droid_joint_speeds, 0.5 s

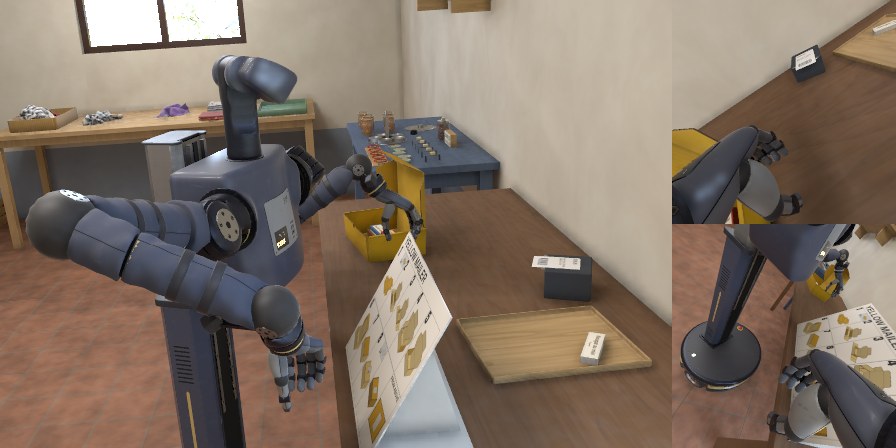R joints 23 114 -44 125 -40 63 80, 271 -359 915, 0 0 -100, -17 99 0, 42, tips 15 18 124, 21 75 126, 4 75 125, -12 75 121, -28 78 109. L joints -42 30 70 136 65 -85 10, 251 495 892, 5 -11 -99, -92 -39 0, 54, tips 15 -12 124, 21 -81 125, 4 -81 125, -13 -82 122, -28 -84 110. Torso joints 632. Base. Camera 691 -1257 1517, -32 90 -31, 95 32 -6

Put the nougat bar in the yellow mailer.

[0.00, 0.01, 0.00, 0.00, 0.01, 0.00, 0.00, 0.56, 0.000, 0.000, 0.000, 0.000, 0.000, 0.000, 0.000, 0.000, 0.000, 0.000, 0.000, 0.000, 0.000, 0.000, 0.000, 0.32, 0.52, -0.69, -0.10, -0.20, 0.13, 0.39, 0.44, 0.000, 0.000, 0.000, 0.000, 0.000, 0.000, 0.000, 0.000, 0.000, 0.000, 0.000, 0.000, 0.000, 0.000, 0.000, -0.002, 0.000, 0.000, 0.000]
